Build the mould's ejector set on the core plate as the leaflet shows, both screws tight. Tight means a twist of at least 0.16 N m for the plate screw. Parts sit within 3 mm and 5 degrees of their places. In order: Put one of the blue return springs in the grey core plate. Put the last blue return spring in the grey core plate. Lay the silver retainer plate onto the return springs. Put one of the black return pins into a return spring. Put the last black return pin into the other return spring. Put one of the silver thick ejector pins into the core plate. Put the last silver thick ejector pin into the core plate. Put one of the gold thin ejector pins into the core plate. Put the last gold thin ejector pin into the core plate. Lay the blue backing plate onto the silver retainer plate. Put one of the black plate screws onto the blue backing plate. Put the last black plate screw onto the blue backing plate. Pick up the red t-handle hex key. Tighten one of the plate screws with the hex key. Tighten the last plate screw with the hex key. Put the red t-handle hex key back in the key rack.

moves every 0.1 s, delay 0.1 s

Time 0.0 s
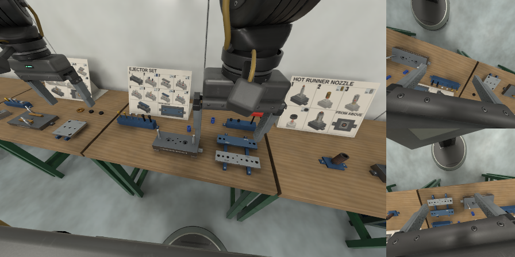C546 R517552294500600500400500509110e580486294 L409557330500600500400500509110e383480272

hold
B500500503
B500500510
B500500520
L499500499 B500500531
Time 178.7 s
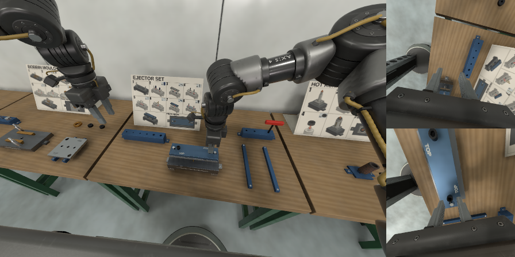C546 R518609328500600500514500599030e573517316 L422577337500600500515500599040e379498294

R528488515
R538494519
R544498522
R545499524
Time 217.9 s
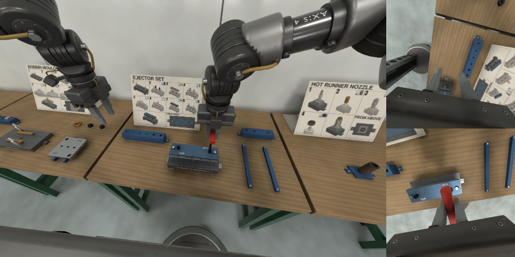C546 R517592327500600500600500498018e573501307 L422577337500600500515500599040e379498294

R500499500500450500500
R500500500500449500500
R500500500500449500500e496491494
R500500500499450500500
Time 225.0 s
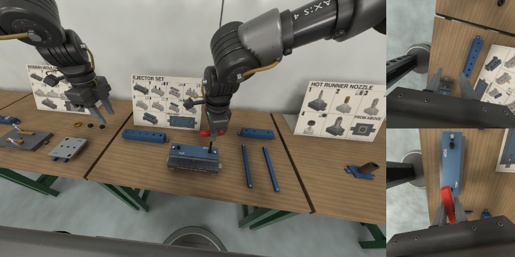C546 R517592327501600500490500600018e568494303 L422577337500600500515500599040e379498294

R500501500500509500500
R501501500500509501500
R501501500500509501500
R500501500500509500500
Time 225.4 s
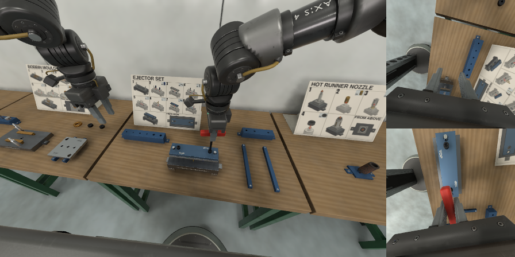C546 R517592327500600500502500600018e569494303 L422577337500600500515500599040e379498294

R500501500500509500500
R500501500500510500500
R500501500500510500500
R500501500500509500500
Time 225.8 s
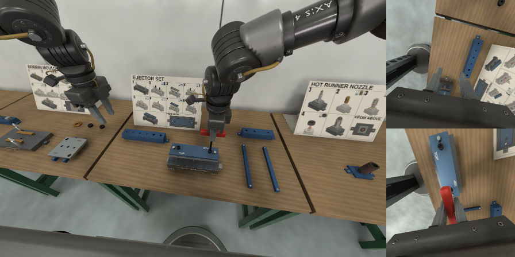C546 R517592327500600500515500599018e570495303 L422577337500600500515500599040e379498294

R500501500500509500500
R500501500500509500500
R500502500500509500500
R500501500500509500500
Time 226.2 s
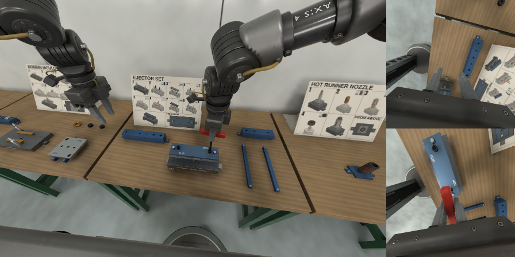C546 R517592327500600500525500597018e570496304 L422577337500600500515500599040e379498294

R500501500500509500500
R500499500500509500500
R500500500500509500500
R500501500500509500500
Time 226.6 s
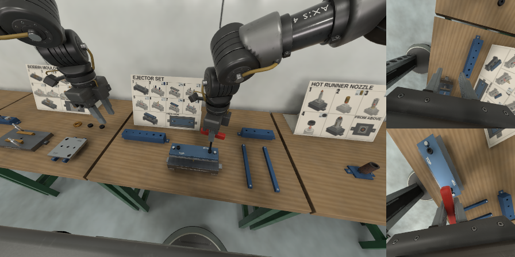C546 R517593327500600500538500592018e570497305 L422577337500600500515500599040e379498294

R500502500500509500500
R500502500500509501500
R500502500500509501500
R500501500500509500500
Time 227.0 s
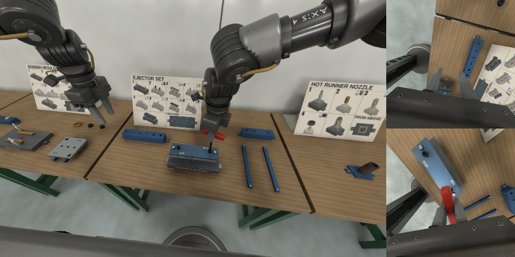C546 R517593327500600500549500587018e571498305 L422577337500600500515500599040e379498294

R500499500500497500500
hold
hold
hold
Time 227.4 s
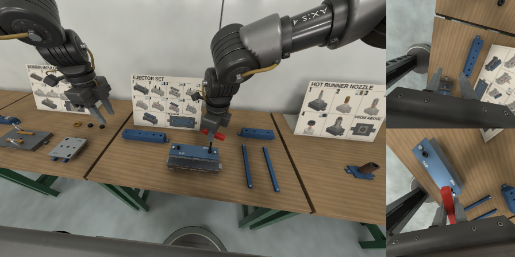C546 R517593327500600500548500588018e571498305 L422577337500600500515500599040e379498294

hold
R500500500
R500501500
R500502500
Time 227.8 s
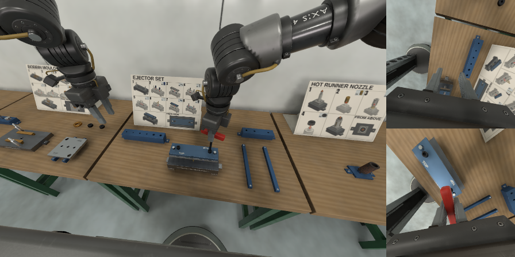C546 R517593327500600500548500588018e571498305 L422577337500600500515500599040e379498294

R500502500
R500503500
hold
R500502500
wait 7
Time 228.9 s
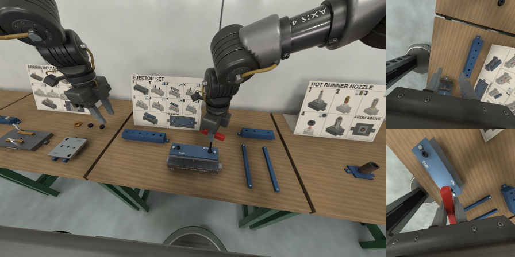C546 R517593327500600500548500588018e571498306 L422577337500600500515500599040e379498294

R500503500
hold
R500503500500506500500
R500504500500517500500
R500504500500527500500
R501503500500531501500
R501503500500531501500
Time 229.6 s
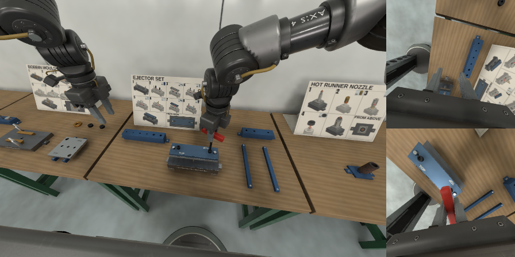C546 R517593327500600500564500577018e571499306 L422577337500600500515500599040e379498294

R501504500500531501500
R500504500500531500500
R500503500500532500500
R500503500500532500500
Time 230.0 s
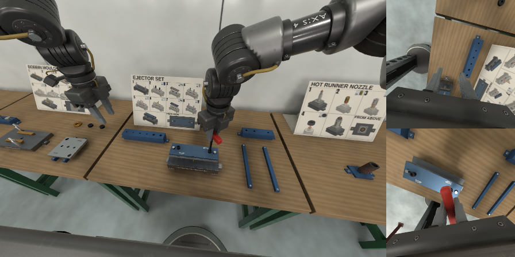C546 R517593327499600500590500544018e573501308 L422577337500600500515500599040e379498294

R500504501499531500500
R500504500500531500500
R501504500500531500500
R501503500500531500500
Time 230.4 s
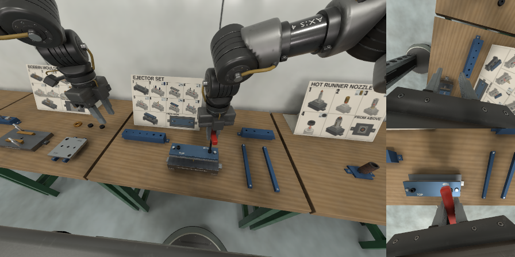C546 R517593327500600500600500504018e573503309 L422577337500600500515500599040e379498294

R501503500500531500500
R501504500500532500500
R501504500500532500500
R501503500500532500500
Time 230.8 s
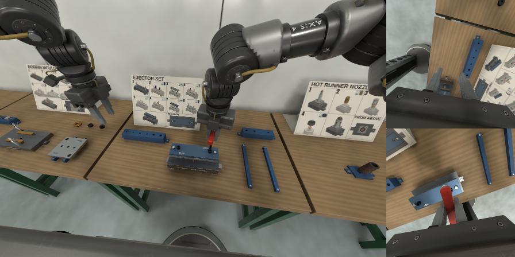C546 R517593327500600501593500463018e574505310 L422577337500600500515500599040e379498294

R501503500500532500500
R501504500500531500500
R501504500500531500500
R501504500500532500500
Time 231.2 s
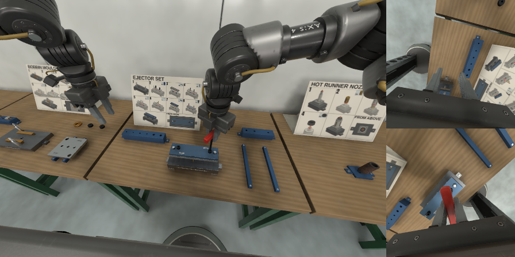C546 R517593327500600501570501429018e575508311 L422577337500600500515500599040e379498294

R501503500500532500500
R501503501499532500500
R501504501499531500500
R501504500500531500500
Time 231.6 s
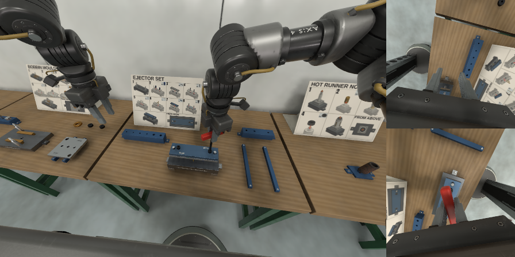C546 R517593327500600501539501408018e575510313 L422577337500600500515500599040e379498294

R501504499501531500500
R501503500500532500500
R501504500500532500500
R501504501499531500500
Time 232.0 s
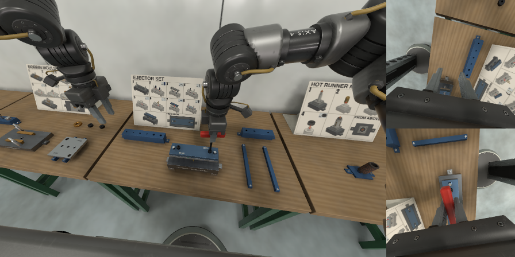C546 R517593327500600502493502400018e576512314 L422577337500600500515500599040e379498294

R501504500500531500500
R501503500500532500500
R501503500500531500500
R501501500500524500500
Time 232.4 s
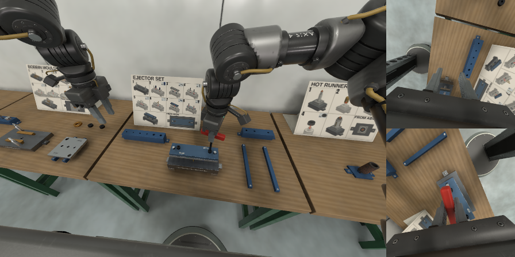C546 R517593327500600501453501412018e576514314 L422577337500600500515500599040e379498294

R500499500500511499500
R500499500500501499500
R500499500500496499500
R501498500500496500500
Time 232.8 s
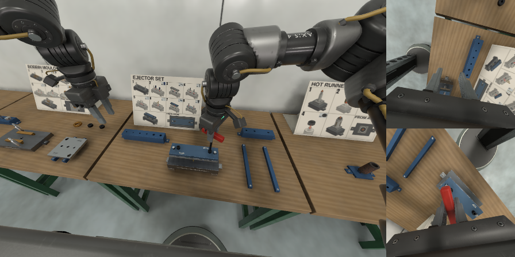C546 R517593327501600501437501422018e575514314 L422577337500600500515500599040e379498294

R501497500
R500496500
R500496500
hold
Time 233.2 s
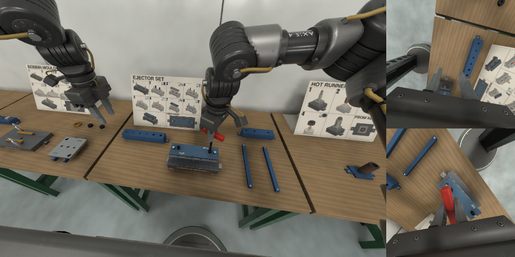C546 R517593327500600501440501420018e576514314 L422577337500600500515500599040e379498294

hold
hold
hold
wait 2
Re500496498
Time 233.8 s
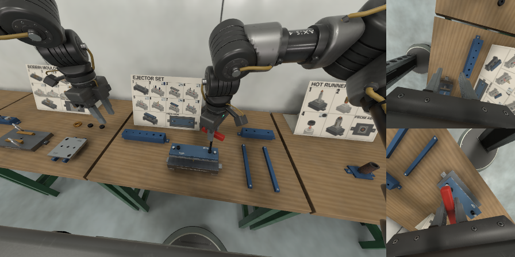C546 R517592327501600501440501420018e575514314 L422577337500600500515500599040e379498294

R501499500499497501500e500492496
R500499500499483500500e499484492
R500499500500468500500
R500499500500458500500e498487494
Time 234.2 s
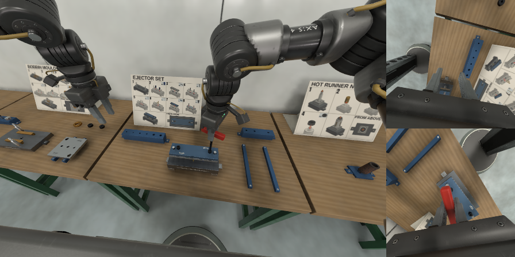C546 R517592327500600500446500416018e575511313 L422577337500600500515500599040e379498294

R500499499500455500500
R501499500500455500500
R500500500500455500500
R500499500500455500500e499493495
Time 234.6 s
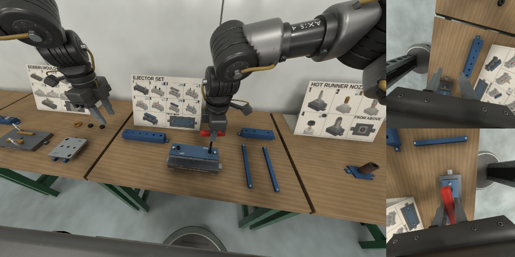C546 R517592327500600500509500400018e575507311 L422577337500600500515500599040e379498294

R500499500500455500500
R501499499500455500500
R500499499500455500500
R501500500500455500500e498492496
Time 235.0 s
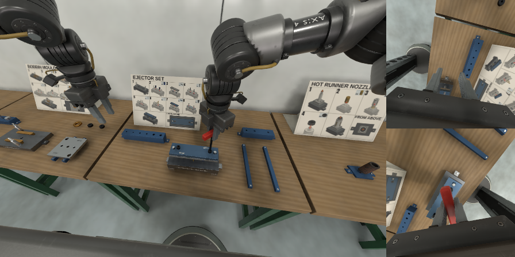C546 R517591327500600500559500419018e574504309 L422577337500600500515500599040e379498294

R500500500500455500500
R500500500500455500500
R500500499500455500500
R500499500500455500500
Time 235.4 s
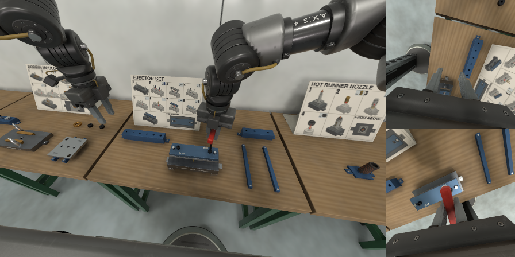C546 R517592327500600500597500474018e573502308 L422577337500600500515500599040e379498294

R500499500500455500500e497492495
R500499500500455500500
R500499499500455500500
R500500499500456500500
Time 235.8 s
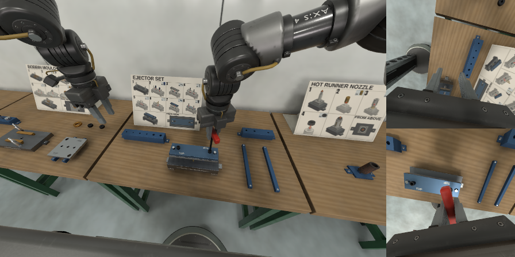C546 R517592327500600500594500534018e572499306 L422577337500600500515500599040e379498294

R500500500500455500500e496492494
R501500500500455500500
R500499500500455500500
R500499499500455500500
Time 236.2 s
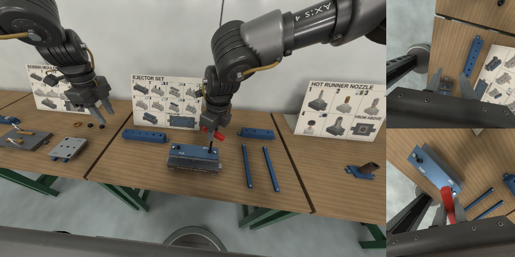C546 R517592327500600500558500581018e571496304 L422577337500600500515500599040e379498294

R500499500500455500500
R500499500499455500500e495492494
R500499500499455500500
R500499500500455500500
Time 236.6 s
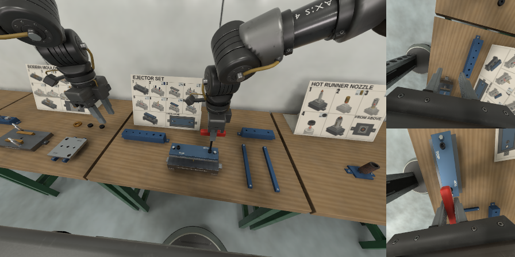C546 R517592327500600499501501600018e569494303 L422577337500600500515500599040e379498294

R501499500500458501500
R501500500500472500500
R500500500500487500500
hold
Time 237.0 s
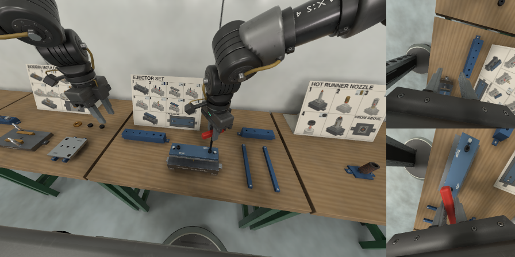C546 R517592327500600500456501590018e568492301 L422577337500600500515500599040e379498294

R500499500
hold
hold
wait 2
R500501499
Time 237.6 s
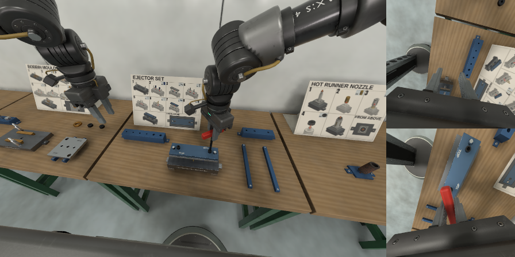C546 R517592327500600500454500589018e568492301 L422577337500600500515500599040e379498294

R500502499
R500502499
R500502500
R500503500
R500502500
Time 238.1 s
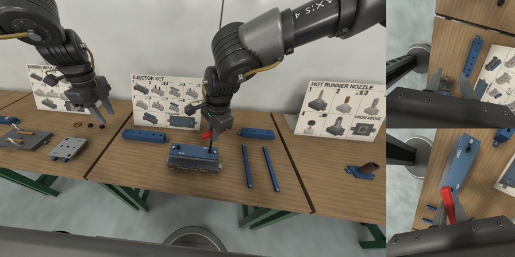C546 R517592327500600500455500589018e568492301 L422577337500600500515500599040e379498294

hold
hold
R500500500
R500501500
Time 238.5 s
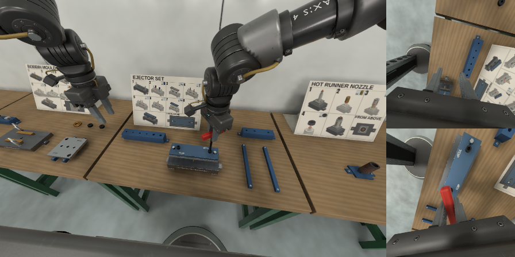C546 R517593327500600500455501589018e567493301 L422577337500600500515500599040e379498294

R500502500
R500499499
hold
hold
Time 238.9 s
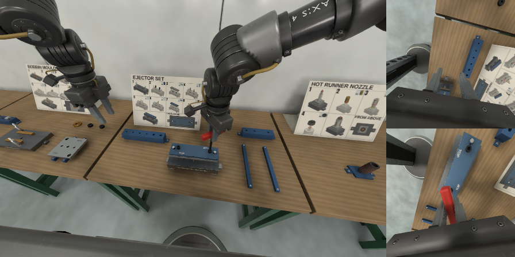C546 R517593327501600500455500589018e567493302 L422577337500600500515500599040e379498294

hold
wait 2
R500501500
hold
R500502500
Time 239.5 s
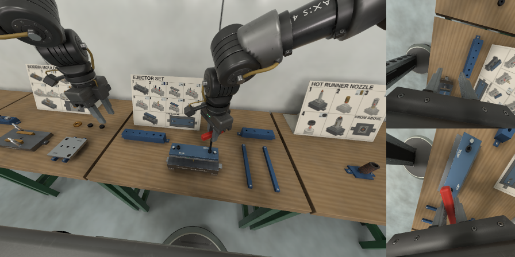C546 R517593327501600500455500589018e567493302 L422577337500600500515500599040e379498294

R500502499500502500500
R500502499500505500500
R500502499500508500500
R500502500499509500500
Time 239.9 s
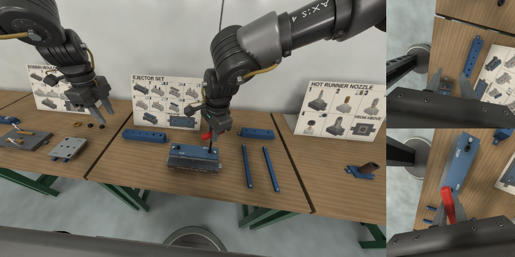C546 R517593327501600500458500591018e567493302 L422577337500600500515500599040e379498294

R500500500500497500500
hold
hold
hold
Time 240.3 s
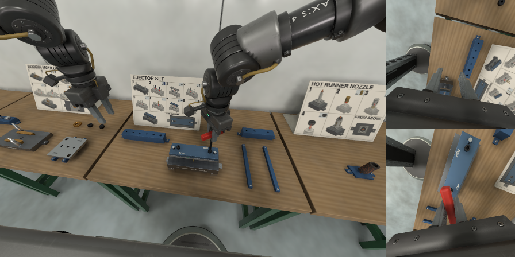C546 R517593327501600500457500590018e567493302 L422577337500600500515500599040e379498294

hold
hold
R500501500
hold
R500502500
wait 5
R500501500
hold
R500502500
hold
R500503500
hold
hold
R500503500500506500500
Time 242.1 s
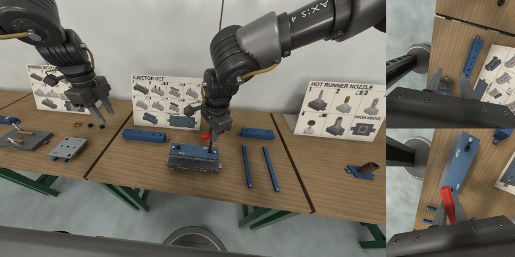C546 R517593327501600501457500590018e567493302 L422577337500600500515500599040e379498294

R500503500500518500500
R501504500500528501500
R501504500500533501500
R501503500500533501500
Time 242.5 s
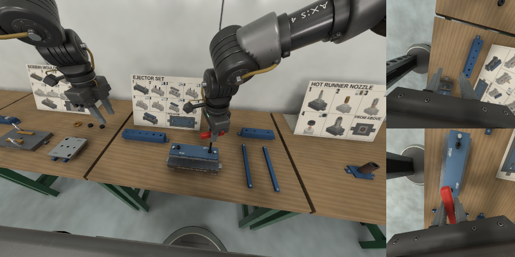C546 R517593327501600501481499598018e568494303 L422577337500600500515500599040e379498294

R500503500500533500500
R500503501499533500500
R500503501500533500500
R501503501500533501500
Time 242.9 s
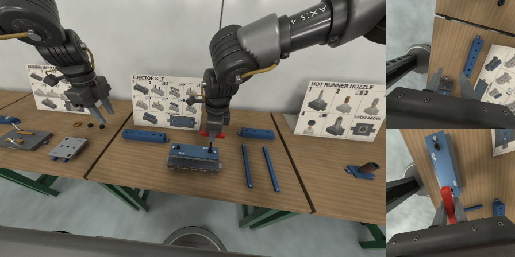C546 R517593327501600500525500597018e569496305 L422577337500600500515500599040e379498294

R501503501500533501500
R501504501500533501500
R500503501500534500500
R501503501500534500500
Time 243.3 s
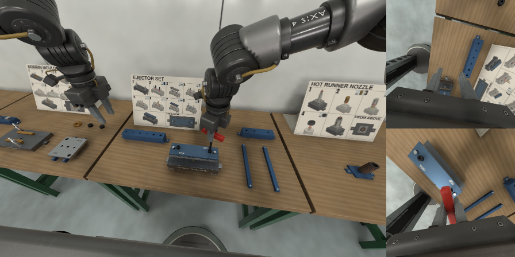C546 R517593327500600500564500577018e571499306 L422577337500600500515500599040e379498294

R501503501500533500500
R501503500501533500500
R501503500501533500500
R501504501500534500500
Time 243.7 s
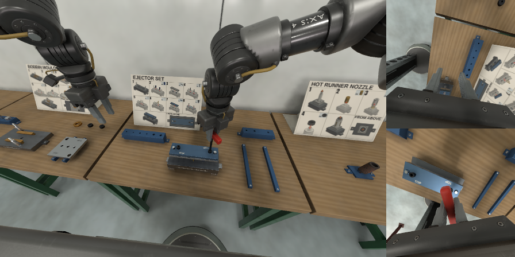C546 R517593327500600501590500543018e572501308 L422577337500600500515500599040e379498294

R501504501500533500500
R501503501500533500500
R501503501500533500500
R501503500500534500500
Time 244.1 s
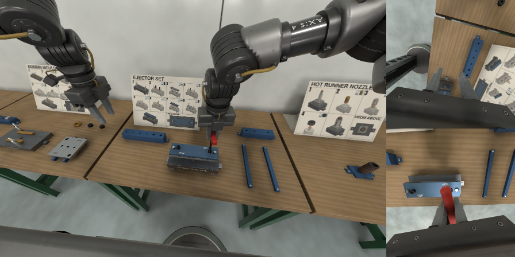C546 R517593327500600500600500506018e573503309 L422577337500600500515500599040e379498294

R501504500500533500500
R501504500500533500500
R501503500500533500500
R501503500500534500500
